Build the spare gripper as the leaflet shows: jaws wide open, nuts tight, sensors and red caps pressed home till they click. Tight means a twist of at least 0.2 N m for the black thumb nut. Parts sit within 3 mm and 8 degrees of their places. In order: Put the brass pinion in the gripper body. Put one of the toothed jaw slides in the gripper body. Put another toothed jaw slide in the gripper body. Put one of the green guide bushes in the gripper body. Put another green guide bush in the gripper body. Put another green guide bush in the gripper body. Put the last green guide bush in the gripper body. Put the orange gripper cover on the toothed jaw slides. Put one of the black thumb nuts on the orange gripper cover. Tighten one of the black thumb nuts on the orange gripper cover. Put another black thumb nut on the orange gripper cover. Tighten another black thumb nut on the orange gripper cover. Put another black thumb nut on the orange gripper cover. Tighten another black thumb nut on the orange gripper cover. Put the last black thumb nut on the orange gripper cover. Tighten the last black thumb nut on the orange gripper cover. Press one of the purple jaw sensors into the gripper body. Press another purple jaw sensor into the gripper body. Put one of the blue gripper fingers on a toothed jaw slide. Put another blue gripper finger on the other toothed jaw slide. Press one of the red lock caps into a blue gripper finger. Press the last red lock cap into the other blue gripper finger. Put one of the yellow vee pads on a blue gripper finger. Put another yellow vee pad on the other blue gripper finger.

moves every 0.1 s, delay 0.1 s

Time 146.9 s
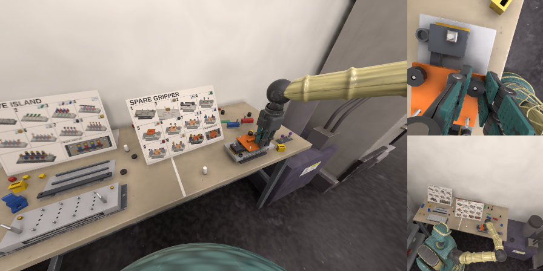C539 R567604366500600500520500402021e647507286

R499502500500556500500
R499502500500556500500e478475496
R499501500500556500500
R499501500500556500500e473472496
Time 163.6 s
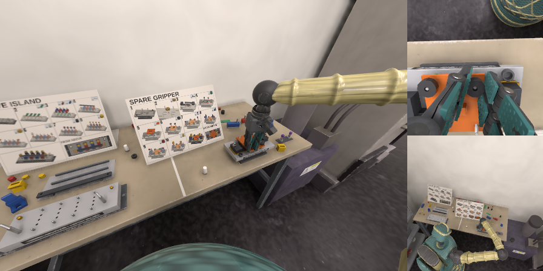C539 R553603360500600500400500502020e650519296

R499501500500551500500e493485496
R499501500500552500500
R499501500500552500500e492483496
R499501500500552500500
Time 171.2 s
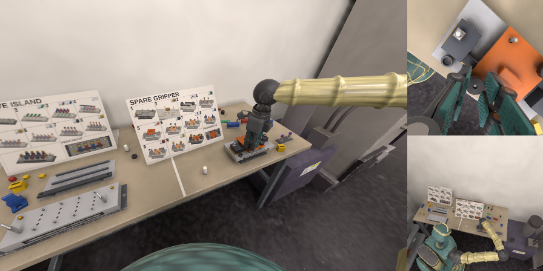C539 R553602360500600500570500571022e653524297

hold
hold
R499506500500511500500
R499506500500525500500e499497500
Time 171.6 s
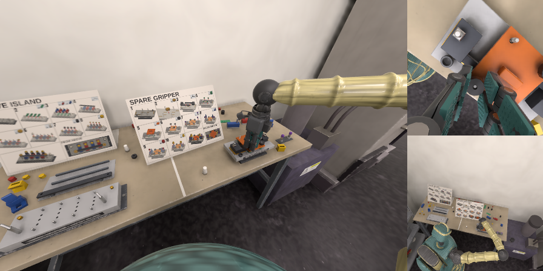C539 R553602360500600500572500570021e652524297

R499506500499538500500e497494500
R499506500499547500500e496490498
R499506500500551500500e495488497
R499506500500552500500e494487497
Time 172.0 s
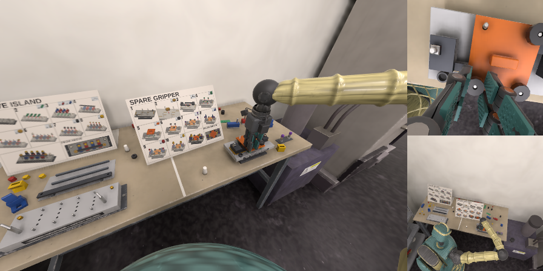C539 R553602360500600500598500517021e651521296

R499506500500553500500e493485497
R499506500500553500500e492485497
R499506500499553500500e491484497
R499505500499554500500e489483497
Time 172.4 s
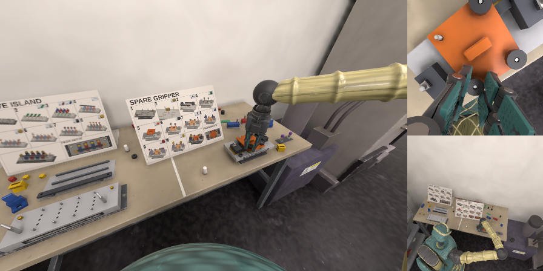C539 R553602360500600500582500442021e648514294

R499505500500554500500e488481496
R499505500500555500500e487480496
R499505500499555499500e485478496
R499505500499555499500e483477496
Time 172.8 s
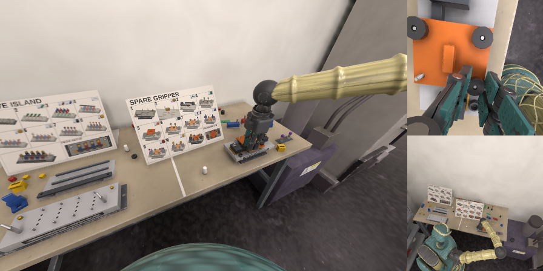C539 R553602360500600500514500401021e643506292

R499505500500555500500e482476495
R499505500500555500500e480475495
R499505500500555500500e477474495
R499505500499556500500e473472494
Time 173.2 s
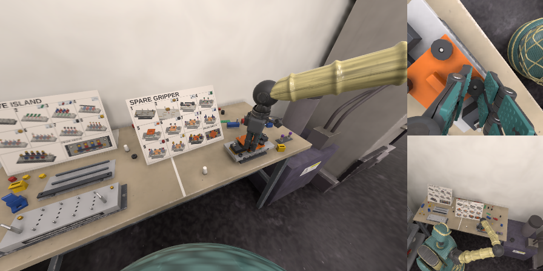C539 R553602360500600500437500423021e636496289

R499505500499557499500e469470494
R499505500499557499500e465470494
R499505500500558499500e462469493
R499505500500558499500
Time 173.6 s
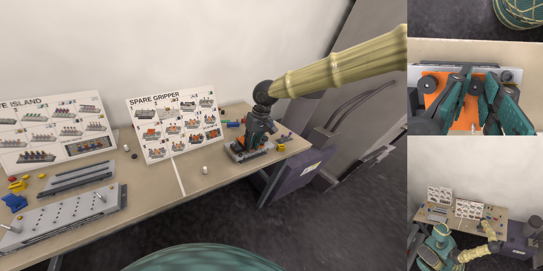C539 R553602360500600500400500497021e623483286

R499504500500557500500
R499504500500558500500e451471494
R499504500500558499500e448474495
R499504500499557499500e444476495
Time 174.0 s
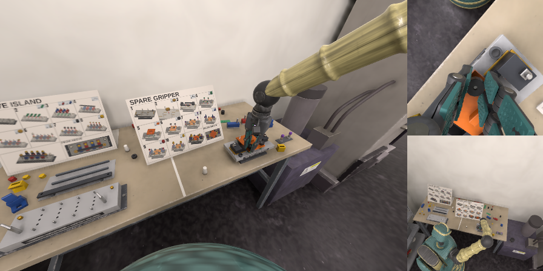C539 R553603360499600500433500574021e605470282

R499504500500557499500e442479496
R499504500500558499500e441482497
R499504500500558499500e440486498
R499504500500558499500e439489498
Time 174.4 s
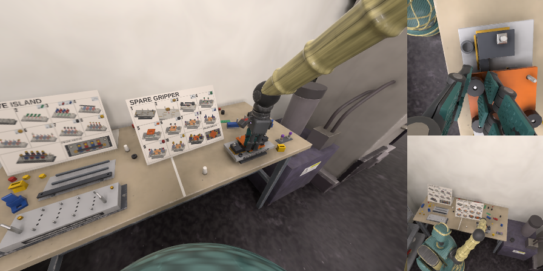C539 R553603360499600500512500599021e582461280

R499504500499558499500e439493500
R499504500499558499500e439496500
R499504500500558499500e439499501
R499504499500558499500e440502502
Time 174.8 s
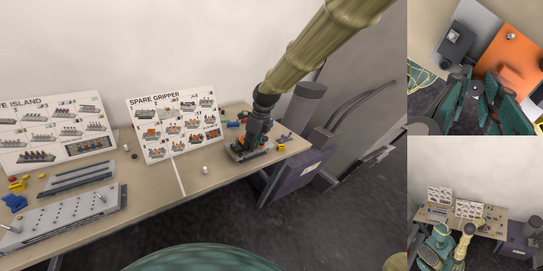C539 R553602360499600500584501555021e557457279

R499504499500556499500e439506503
R499504500499545499500e441510503
R499504499499532498500e444513504
R499504500500518499500e461510504
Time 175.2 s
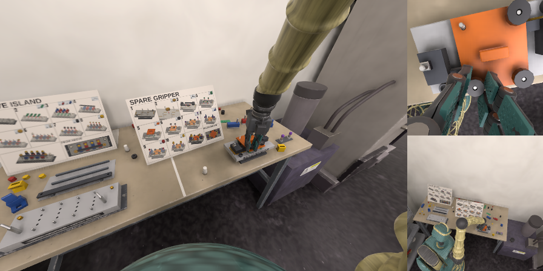C539 R553602360499600500599501485021e533459279

Re483505504
hold
hold
R499504500500501499510
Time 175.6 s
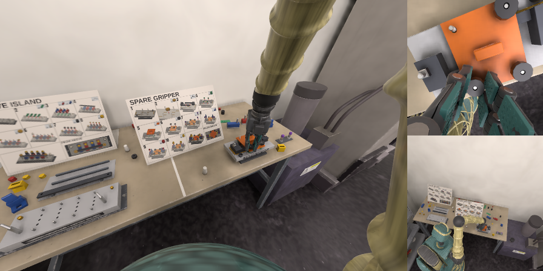C539 R553602360500600500597500476021e523461279

R499504500500501499509
R500502500
hold
R500495500500498500500
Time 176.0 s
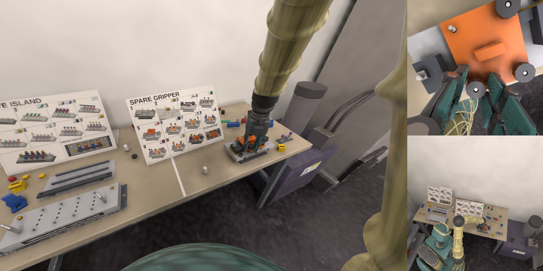C539 R553604360500600500597499475030e523462280

R500488500500494500500
R500487500500481500507e521491490
R500493499500461501500e542489494
R501499500499449501500e554490498
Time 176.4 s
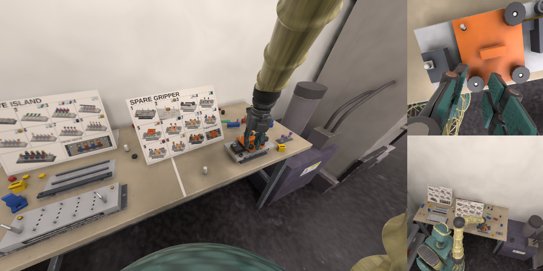C539 R553599360501600500600499497036e527460277

R500501501500445500500
R499500500500444500500e557496500
R499499499500444500500
R500500500500444501500
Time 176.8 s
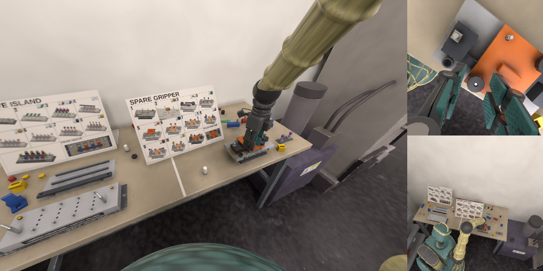C539 R553599360501600500568500573037e551456276

R500501500499445501500e558506504
R499500500500445500500
R500500500500444500500e557512505
R499500500500444500500
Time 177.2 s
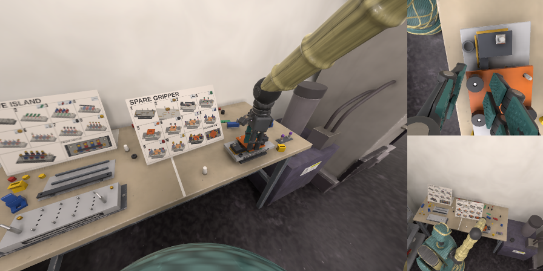C539 R553600360500600500489500599037e574458277

R500500500500444500500e557520507
R500500500500445500500
R500500500499445501500e552526509
R499500500499445500500e550528510
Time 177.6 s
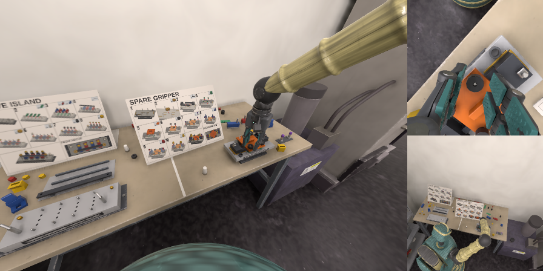C539 R553599360500600500417500556037e599466279

R500501500500445500500
R500500500500444500500e543530510
R499500499500444500500
R499501500500444501500e535531510
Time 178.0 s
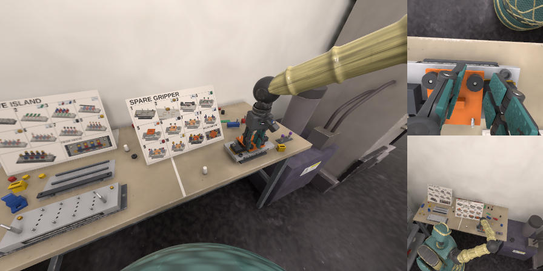C539 R553600360500600500403500474037e620479283

R499500500500444500500e532532510
R500500500500444500500
R500500500500445500500e524529509
R499500500500445500500
